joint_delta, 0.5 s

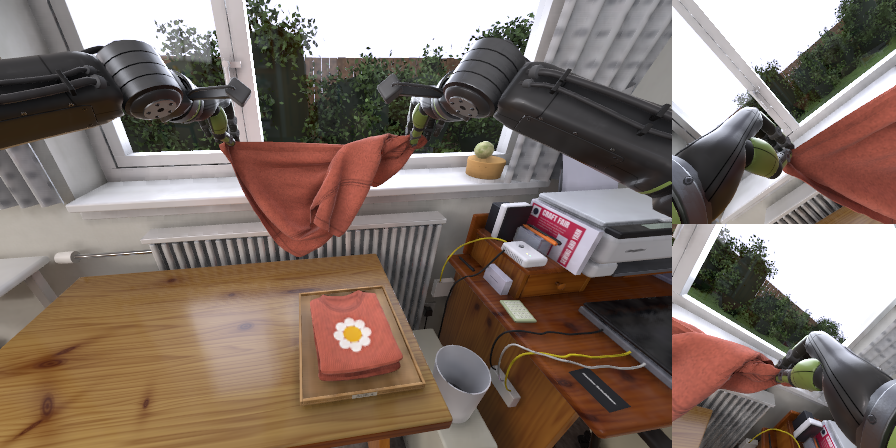R joints 119 34 -87 84 54 -66 58, 654 -160 445, 58 0 -82, 82 -2 58, 0, tips 13 42 126, 22 54 127, 2 52 127, -13 47 122, -28 49 109. L joints 136 38 -114 85 68 -49 59, 654 207 443, 57 1 -82, -82 1 -57, 0, tips 15 -41 121, 22 -49 125, 3 -46 125, -13 -47 122, -28 -49 110. Torso joints 286. Base. Head 0 29. Camera 114 -3 542, 88 0 -48, 0 -100 0

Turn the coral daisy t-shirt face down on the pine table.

R501498500499499498501501t508548472i496471486m504485491r500501500l500500500 L500503500500500501498500t506471484i496525486m503511493r500500500l500500500 B498571512 E500501
